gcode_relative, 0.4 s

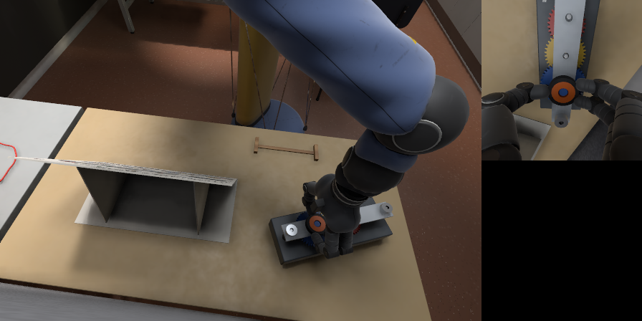R 524 -800 922, 0 -1 -100, 76 -65 1, 38, tips 0 -31 158, 15 30 160, -15 31 159. Base. Camera 464 -1059 1472, -29 45 -85, 80 59 4

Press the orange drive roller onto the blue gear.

G91 G1 X0.6 Y0.3 Z-3.7 A0.0 B0.0 C0.0 S23.6
